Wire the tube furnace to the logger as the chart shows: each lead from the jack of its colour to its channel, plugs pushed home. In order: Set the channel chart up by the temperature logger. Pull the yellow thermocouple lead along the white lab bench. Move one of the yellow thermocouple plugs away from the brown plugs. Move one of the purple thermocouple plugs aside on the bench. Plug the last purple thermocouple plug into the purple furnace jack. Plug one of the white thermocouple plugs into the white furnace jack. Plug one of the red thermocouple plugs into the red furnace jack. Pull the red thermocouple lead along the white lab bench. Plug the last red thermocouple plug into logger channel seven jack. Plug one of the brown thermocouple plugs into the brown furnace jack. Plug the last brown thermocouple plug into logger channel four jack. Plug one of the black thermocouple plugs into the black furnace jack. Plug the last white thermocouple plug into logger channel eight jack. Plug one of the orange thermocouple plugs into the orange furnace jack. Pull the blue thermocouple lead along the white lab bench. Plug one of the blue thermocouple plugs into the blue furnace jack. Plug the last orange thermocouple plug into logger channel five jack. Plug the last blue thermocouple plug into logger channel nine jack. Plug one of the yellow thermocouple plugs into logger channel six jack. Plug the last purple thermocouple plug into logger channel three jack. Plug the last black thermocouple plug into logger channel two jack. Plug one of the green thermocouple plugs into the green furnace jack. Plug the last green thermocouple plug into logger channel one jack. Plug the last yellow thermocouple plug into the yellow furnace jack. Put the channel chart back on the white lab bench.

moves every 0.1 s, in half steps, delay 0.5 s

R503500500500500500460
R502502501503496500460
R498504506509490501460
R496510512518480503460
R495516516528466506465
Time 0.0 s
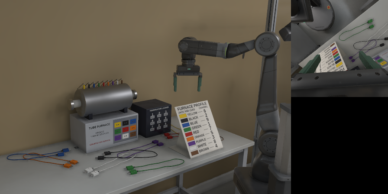C515 R553596643500600500400500495110e628531590

R494524523537456510500
R493528527543448516500
R493530530545444520500
R493528530542446523500
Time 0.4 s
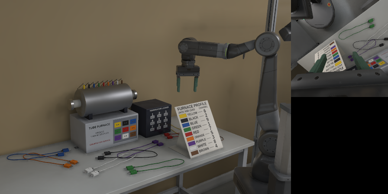C515 R552598644499600507401500487062e629531589

R492524524535452523500
R495520521526460522500
R497514515519472518500
R499508512511484513500
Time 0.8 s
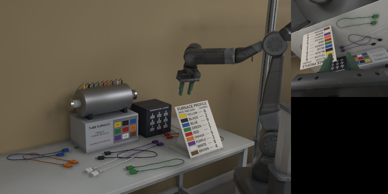C515 R550604650482593532412500452039e638530585

R498502506505492506500
R500500503503496502500
hold
hold
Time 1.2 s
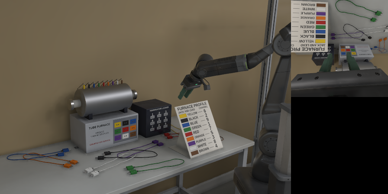C515 R548608654458581541430500429039e645530582

hold
B503503500
B510511500
B520523500
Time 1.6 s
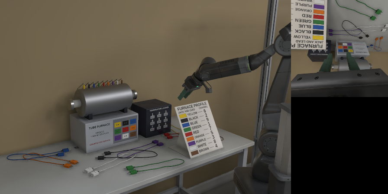C515 R548609655454579542433500426039e646530582

B529533500
B535540500
B539544499
B540546499
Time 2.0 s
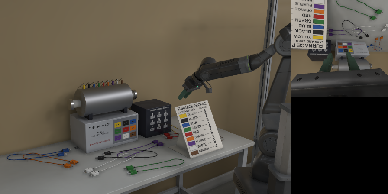C515 R547608656454578542433500426039e644530583

B538543500
B533538500
B526529500
B517519500
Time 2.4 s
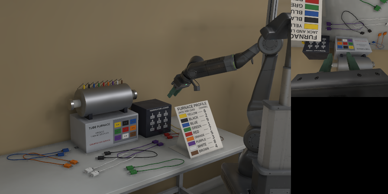C515 R530608670454579542433500426039e628530597

B508508500
hold
hold
hold
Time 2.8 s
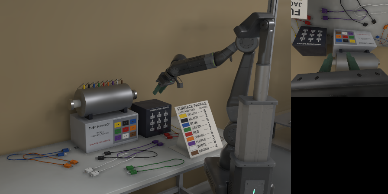C515 R513609685455579542433500426039e611530611

hold
hold
hold
R509502501500506497500
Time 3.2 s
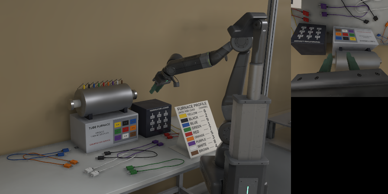C515 R512608686454579542433500426039e610530613

R518504506501516496500
R532506511501530491500
R546510516501542486500
R559516520498554479500
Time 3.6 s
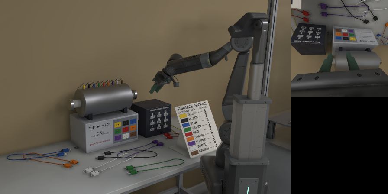C515 R512609686454579542433500426039e609530613

R567520526495562476511
R571520529492568477500
R572520527492568477500
R571518524489568477500
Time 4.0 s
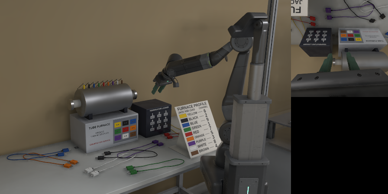C515 R518610688469581550419505441039e608530614

R571518524487568481500
R571518524483568483500
R573520525482570484500
R570520523481570486500
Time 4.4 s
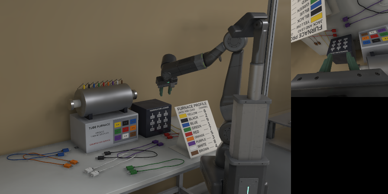C515 R532614694508586551403518483050e599530618

R569522520479568488500
R564522517479564492500
R561522514482558494500
R550522509485548497500
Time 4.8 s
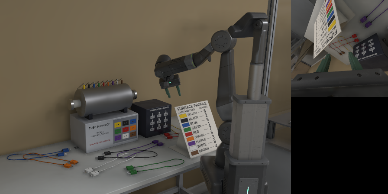C515 R547618699539587529409531529050e588532626

R539522504487538498500
R526516499491526499500
R516510499496516499500
R508504499
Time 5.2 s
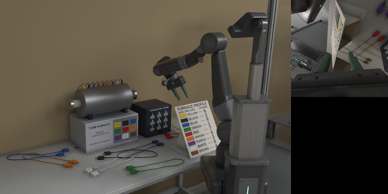C515 R560623703551586494434543561050e581535638

R504502498500502500500
hold
hold
hold
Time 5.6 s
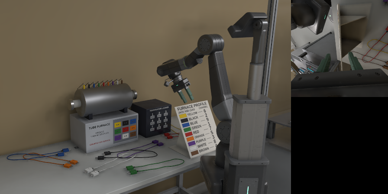C515 R566627703549584478448549570050e580537645

hold
hold
R504498498
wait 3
R503502500
R504508501
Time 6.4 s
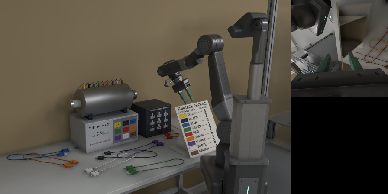C515 R567627703549584477449549571050e580537645

R510520500500502500500
R514530498
R519536494
R523538489
R518532488
R514524491
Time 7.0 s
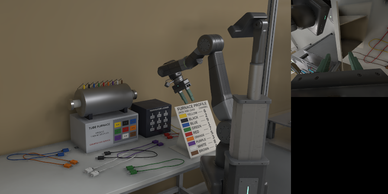C515 R567628704549584477449549571050e580538646

R510516493
R509508494
R505502496
hold
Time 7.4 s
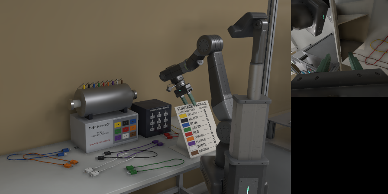C515 R571636702549584476450549571050e579538647

R503500500500500500460
R503500500500500500460
R501500498500500500460
R501498498
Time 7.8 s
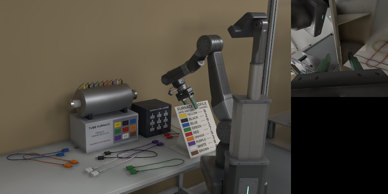C515 R573639701549584477450549571050e580538647

R501498498500500500466
hold
hold
hold
hold
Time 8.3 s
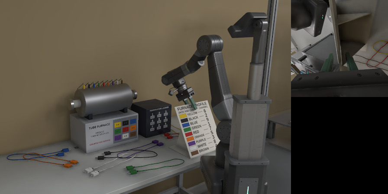C515 R573640701549584476450549571012e579538647

hold
hold
hold
R503494500
